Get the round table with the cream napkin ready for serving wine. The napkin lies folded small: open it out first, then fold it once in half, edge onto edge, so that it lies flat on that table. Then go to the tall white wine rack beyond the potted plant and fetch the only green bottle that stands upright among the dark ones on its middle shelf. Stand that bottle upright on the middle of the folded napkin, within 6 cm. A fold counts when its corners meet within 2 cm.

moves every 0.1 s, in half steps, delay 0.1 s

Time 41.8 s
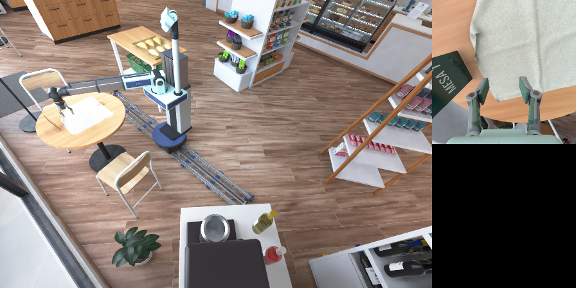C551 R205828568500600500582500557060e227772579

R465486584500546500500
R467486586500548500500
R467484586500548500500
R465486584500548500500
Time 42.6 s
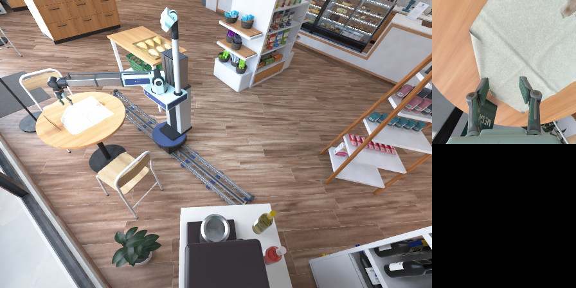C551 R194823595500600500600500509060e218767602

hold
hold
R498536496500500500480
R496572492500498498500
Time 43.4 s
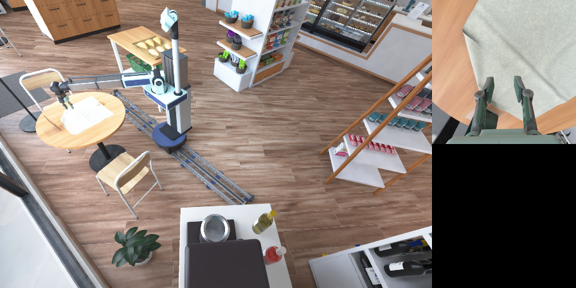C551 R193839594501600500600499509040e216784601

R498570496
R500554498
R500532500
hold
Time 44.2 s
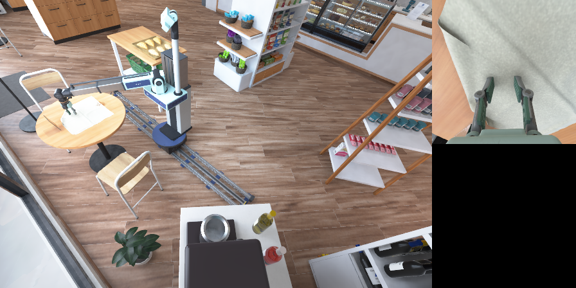C551 R192852593501600500600499510040e216793600

R486500498
hold
hold
hold
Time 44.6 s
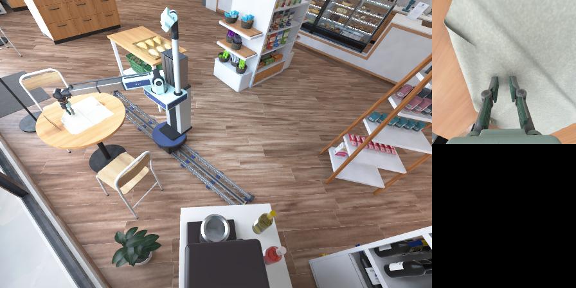C551 R190852593502600500599498510022e213793600

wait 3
R496502500500500498490
R490502500500500498490
R488502500500500500490
R488504500
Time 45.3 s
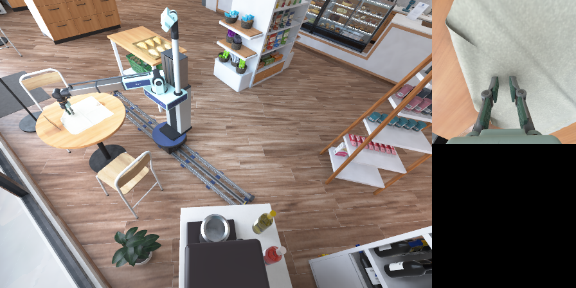C551 R189852593503600500599497510017e212793600

R492502500500500500494
R494502500500500500494
hold
hold
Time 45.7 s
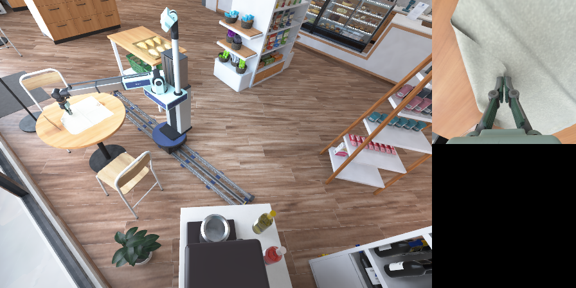C551 R188852593502600500599498510002e211793600

R500502500500500500495
hold
hold
hold
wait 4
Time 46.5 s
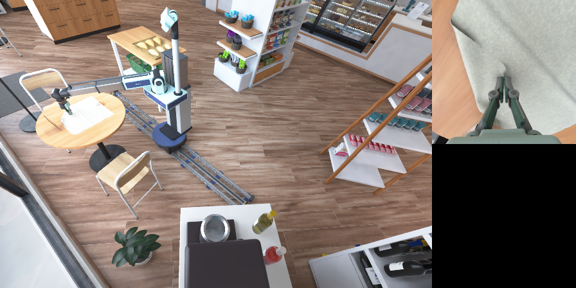C551 R188852593502600500599498510001e211793600

R498496500
R492476498500500502500
R482452498500500504500
R466434496
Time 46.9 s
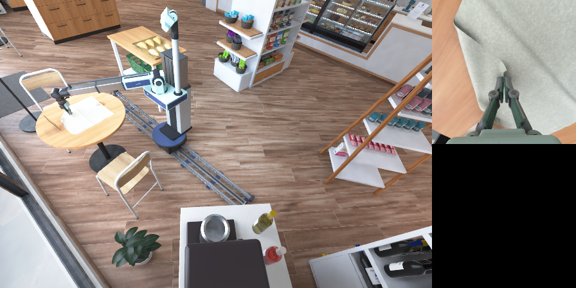C551 R187850593502600500599498510001e210792600

R454430493500500504500
R460452496
R478474498
hold
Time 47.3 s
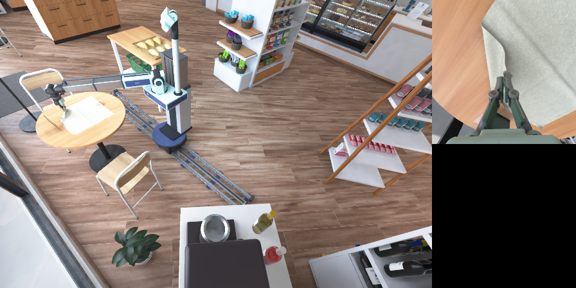C551 R181840592500600500600500510001e205783599

hold
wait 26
R464490496
R426482491
R392492487
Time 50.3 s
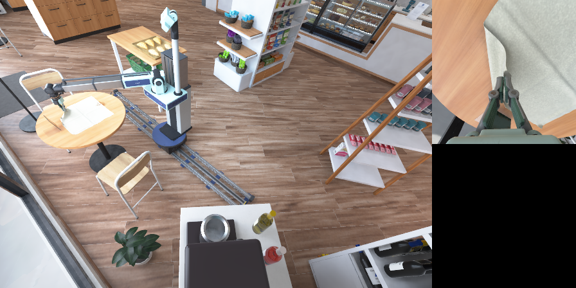C551 R180839592500600500600500510001e204781599

R386514485
R400542487
R422560489
R452566493500500500500
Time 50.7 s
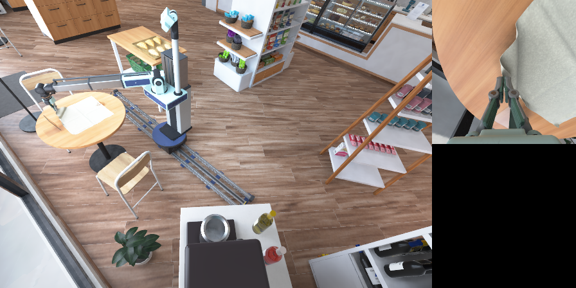C551 R161840590500600500600500510001e186782596

R472558498
R488538500
R496520500
hold
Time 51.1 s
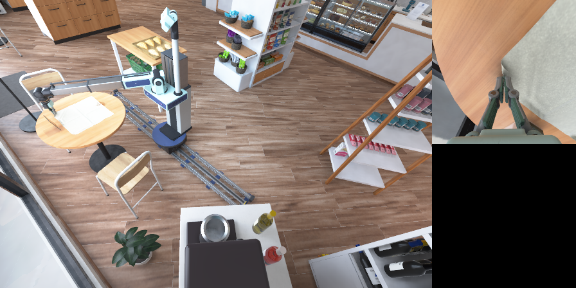C551 R155851589500600500600500510001e179792596

hold
hold
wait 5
R494502500500500500513
R490504498500500500525
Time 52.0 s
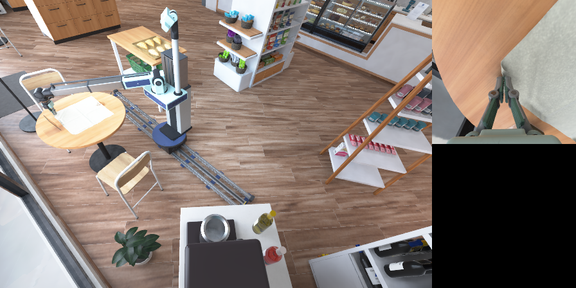C551 R155851589500600500600500510001e179792595

R486504498
R482502498
R470502498
R458500496
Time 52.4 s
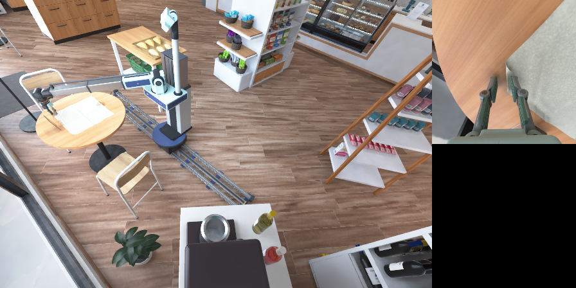C551 R152851589500600500600500510026e177793595

R446500495
R444496493
R454474495
R474448498500498500514
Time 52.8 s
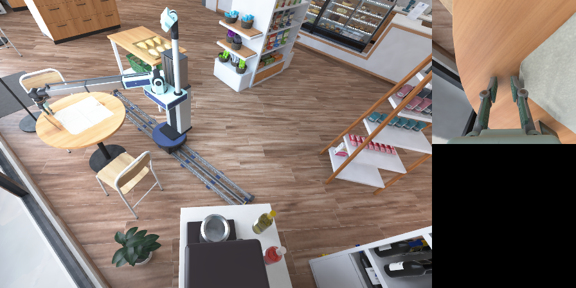C551 R144851588500600500600500510026e169793594

R516424502500486500500
R554414505500472500500
R580412501500460500500
R592414495500456500500
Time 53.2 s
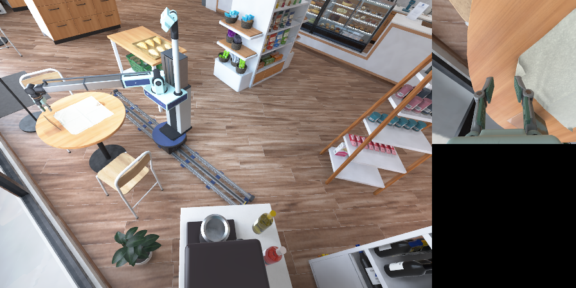C551 R147839588500600500598500520040e169783594

R596430477500454500500
R599444457500454500500
R599462437500454500500
R599472425500456500500
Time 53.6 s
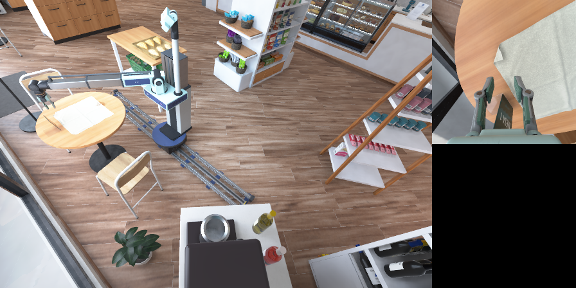C551 R165826582500600500588500548040e189770589

R601478419500456500500
R599480419500458500500
R593482425500460498500
R583484433500464498500
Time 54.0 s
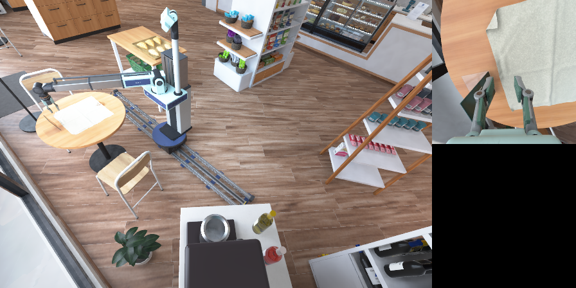C551 R182823568500600500573500569040e205767578

R555490457500476500500
R528494476500488500500
hold
R500500498
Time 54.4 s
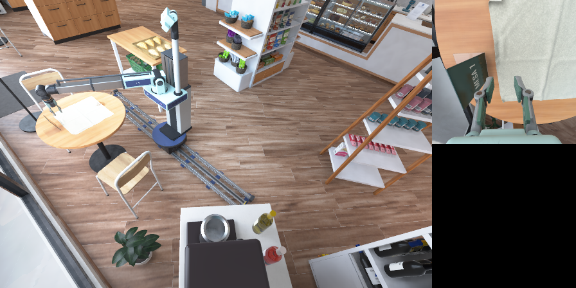C551 R189821563500600500565500576040e212766573

hold
hold
R482510520500514500474
R464520540500530500500
R449528557500542500500
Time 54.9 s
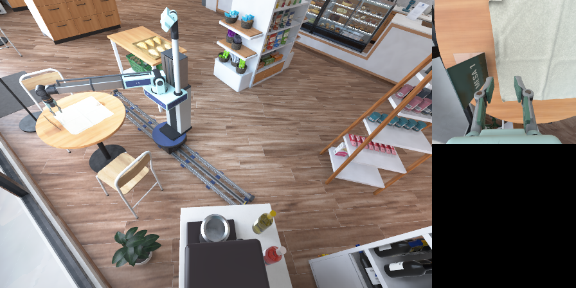C551 R188821563500600500566500575040e211766573

R445530561500544500500
R447530559500544500500
R447532557500544500500
R449536557500546500500
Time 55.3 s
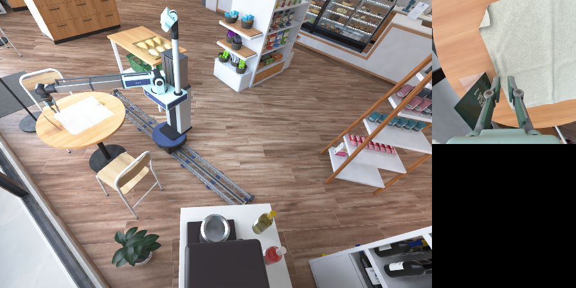C551 R178827574500600500584500554014e201771584

R451540553500546500500
R453548551500546500500
R457554548500544500500
R461556546500542500500
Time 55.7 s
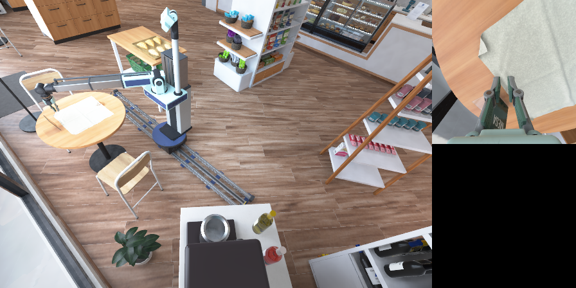C551 R171833582500600500595500532014e195776590

R466550540500538500500
R476534526500526502500
R488518514
hold
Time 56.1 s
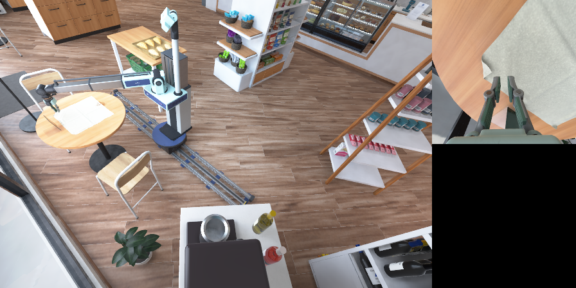C551 R165842589500600500600500509014e189784596

hold
hold
R500524500500502502500
R500548500500504502500
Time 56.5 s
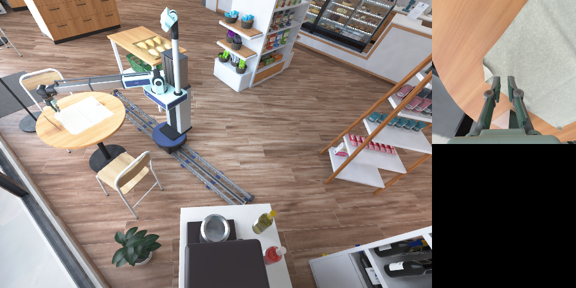C551 R165842590500600500600500508014e189784597

R500558500500504502500
R500550500500502502507
R498530500
R494514500500500500515
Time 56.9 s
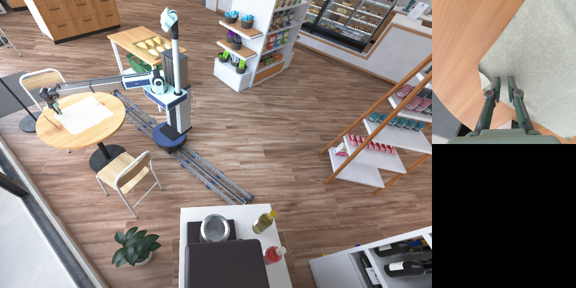C551 R165851590498600500600502506018e190792597

R490504500
R488504500500500498507
R488502498
R488502498500500500508
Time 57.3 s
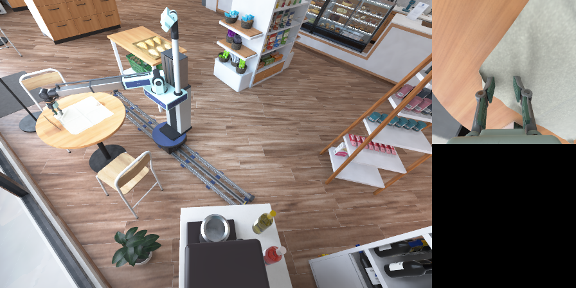C551 R163852590499600500600501506037e187793596

R488504498
R488502500500500500507
R488504500
R488504500500500500507
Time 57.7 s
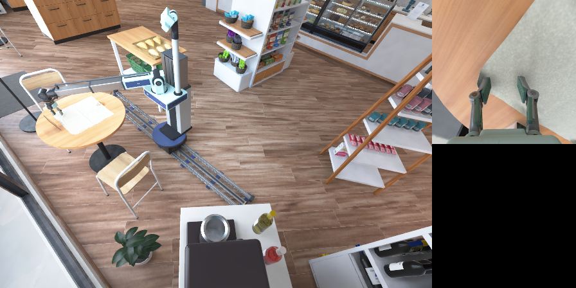C551 R161852589499600500600501506053e186793596

R488504500
R488504500500500500507
R490504498
R490504498500500500506
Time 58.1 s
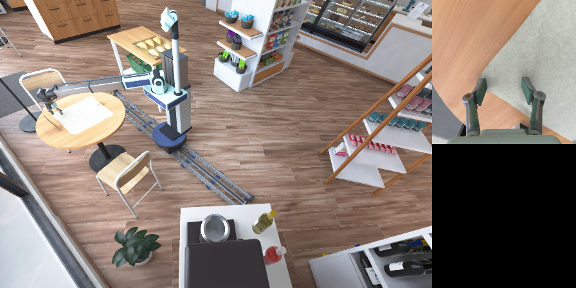C551 R159853589499600500600501506067e183794596

R490504498
R490506500500500500506
R490506500
R492506500
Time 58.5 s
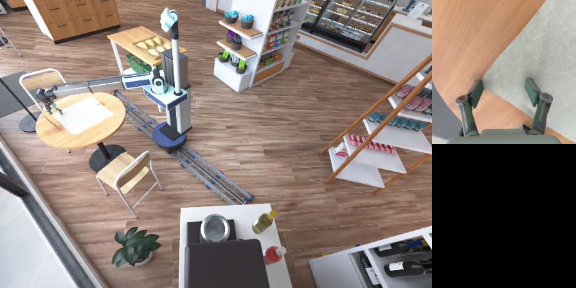C551 R157854589499600500600501506080e182795596

R494504500
hold
hold
hold
R500474498
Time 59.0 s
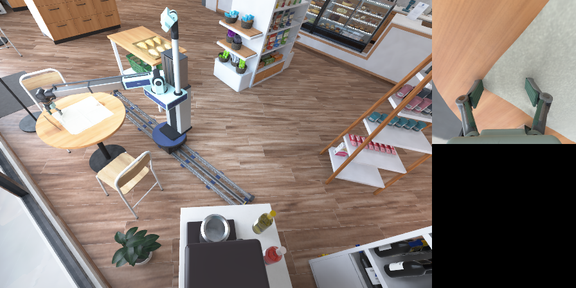C551 R157854589500600500600500506080e181795596

R502446498500498500490
R516420490500488500460
R530412484500476500500
R546418475500464500500
